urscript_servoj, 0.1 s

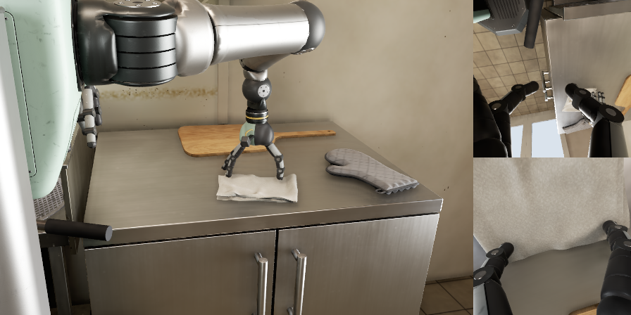R joints 96 65 -118 77 -70 6 43, 507 -545 25, -2 -4 -100, 51 86 -4, 126, tips 0 -64 145, 23 74 147, 0 94 136, -23 95 135. L joints 119 -5 -86 122 -71 11 32, 290 -146 249, 12 -21 -97, 97 -16 16, 36, tips 0 28 145, 23 -102 130, 0 -26 147, -23 -103 129. Torso joints 788. Camera -601 -224 521, 91 -21 -37, -22 -97 2
servoj([1.6802, 1.1322, -2.0667, 1.3433, -1.2141, 0.0979, 0.7561]) # right
rq_move(0) # right
set_thumb([0.000, -0.064, 0.145]) # right
set_index([0.023, 0.074, 0.147]) # right
set_middle([0.000, 0.094, 0.136]) # right
set_ring([-0.023, 0.095, 0.135]) # right
servoj([2.0717, -0.0857, -1.5018, 2.1258, -1.2310, 0.1938, 0.5575]) # left
rq_move(182) # left
set_thumb([0.000, 0.028, 0.145]) # left
set_index([0.023, -0.102, 0.130]) # left
set_middle([0.000, -0.026, 0.147]) # left
set_ring([-0.023, -0.103, 0.129]) # left
set_torso([0.788])

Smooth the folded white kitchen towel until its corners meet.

servoj([1.6784, 1.1300, -2.0649, 1.3466, -1.2139, 0.0961, 0.7615]) # right
rq_move(1) # right
set_ring([-0.023, 0.094, 0.136]) # right
set_index([0.023, -0.103, 0.129]) # left
set_middle([0.000, -0.026, 0.146]) # left
